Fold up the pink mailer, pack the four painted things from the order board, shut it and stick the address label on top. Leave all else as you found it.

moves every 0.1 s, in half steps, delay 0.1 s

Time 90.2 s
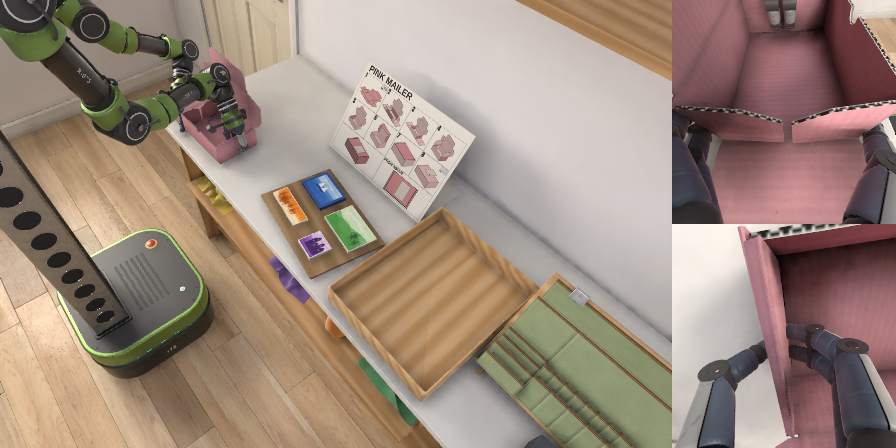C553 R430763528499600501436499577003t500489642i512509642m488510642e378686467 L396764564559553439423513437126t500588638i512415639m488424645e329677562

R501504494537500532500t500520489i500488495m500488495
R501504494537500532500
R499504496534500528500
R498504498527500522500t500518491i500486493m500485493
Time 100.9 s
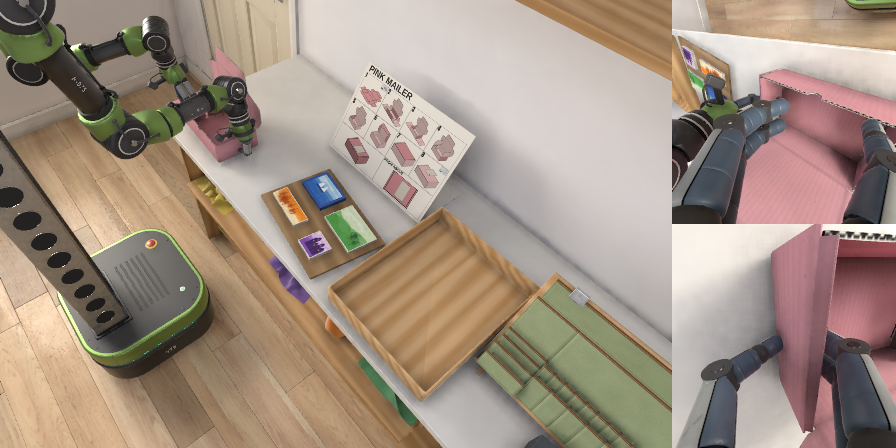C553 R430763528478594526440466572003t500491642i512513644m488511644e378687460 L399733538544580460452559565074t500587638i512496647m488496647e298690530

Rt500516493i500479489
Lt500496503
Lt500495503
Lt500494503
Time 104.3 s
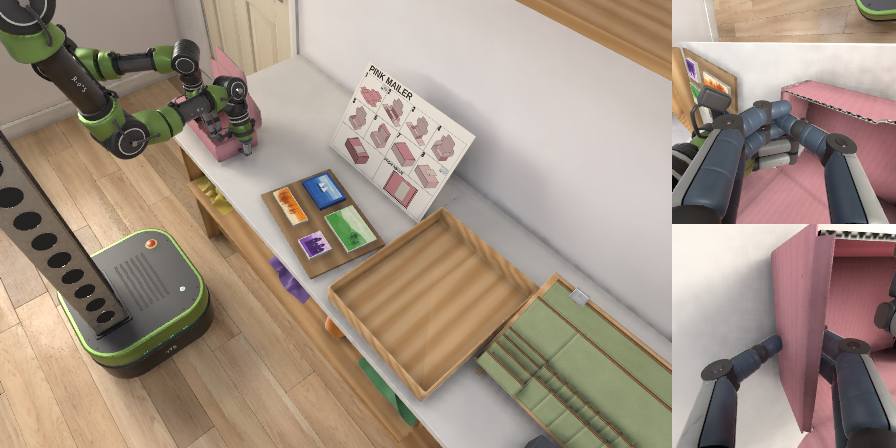C553 R430763528478594526440466572003t500491642i512512644m488511644e378687460 L415745524537579451453561564000t500499640i512499644m488499644e315687531

hold
hold
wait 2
L503496494
L507494491
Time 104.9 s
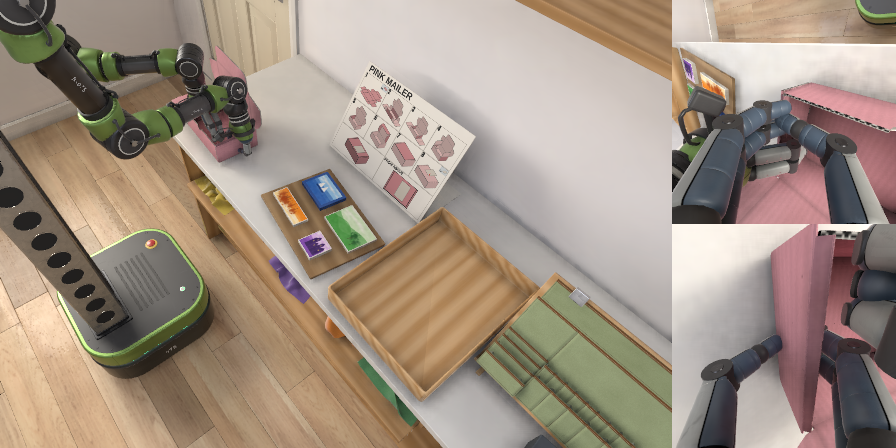C553 R430763528478594526440466572003t500491642i512512644m488511644e378687460 L416747523536579450452561563000t500499640i512499644m488499644e318687531

L510496487
L510498487
L505502491
L503506494
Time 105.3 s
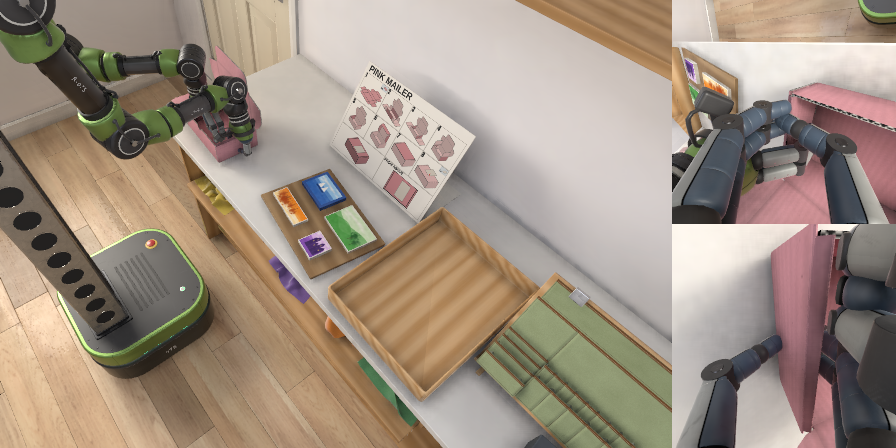C553 R430763528478594526440466572003t500491642i512512644m488511644e378687460 L418746521536579450452561563000t500499640i512499644m488499644e319686531

L501510496
L500514498
L498516498
L498516498
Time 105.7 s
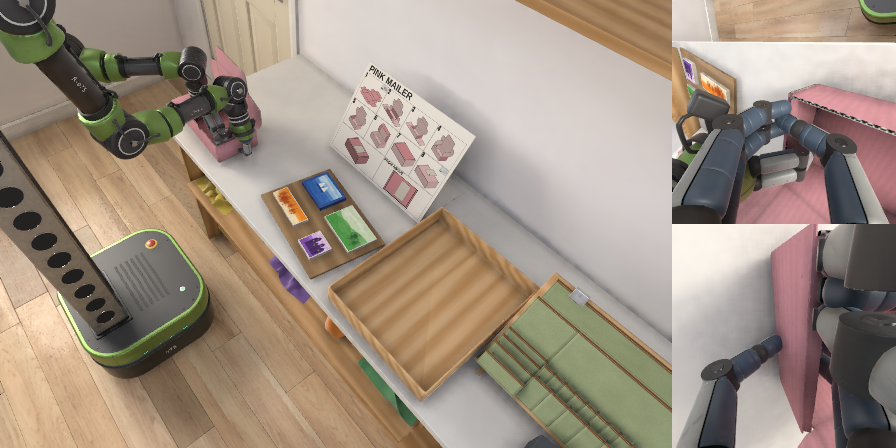C553 R430763528478594526440466572003t500491642i512512644m488511644e378687460 L419748521536579450452561563000t500499640i512499644m488499644e320686531

L496518497t500486492i500513493m500513493
L496522497t500490495i500511495m500510495
L496524499t500494498i500508497m500508497
L496524499t500499500i500506498m500505498
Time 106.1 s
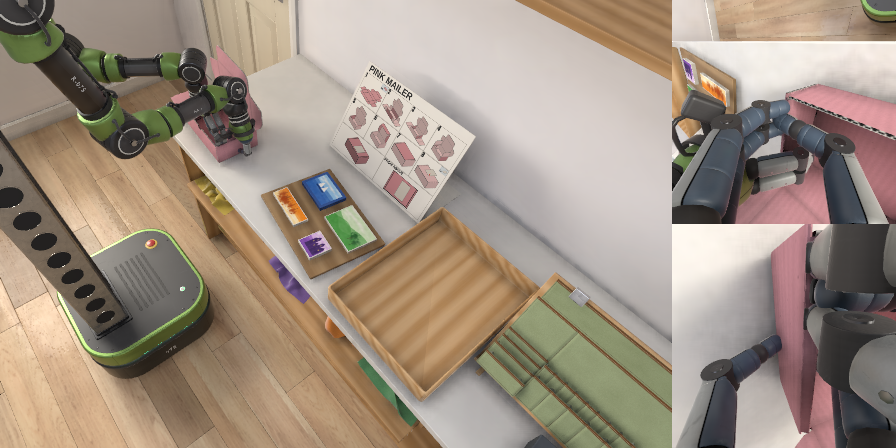C553 R430763528478594526440466572003t500491642i512512644m488511644e378687460 L419749520536578450453562563000t500497640i512497644m488497644e320686531

L496524499t500503502i500504499m500503499
Lt500507504i500501501m500501501
Li500502500
hold
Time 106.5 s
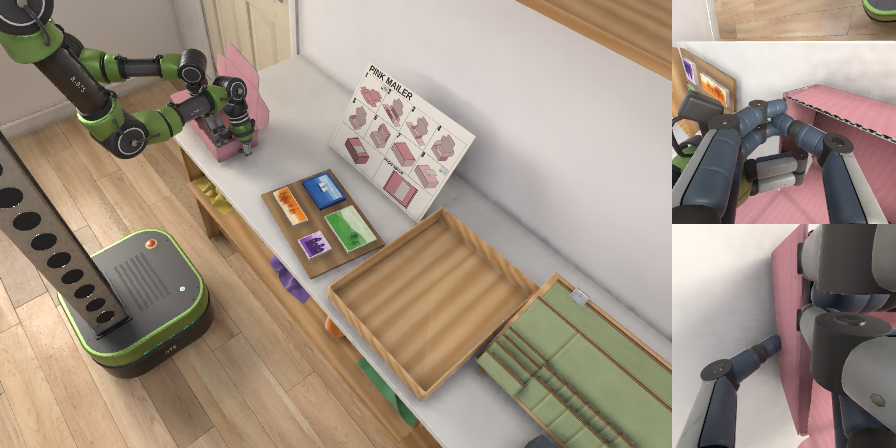C553 R430763528478594526440466572003t500491642i512512644m488511644e378687460 L419750520537578449453562563000t500496639i512494645m488494645e320686531

hold
L493512503
L491504505
Rt500515494 L491496507
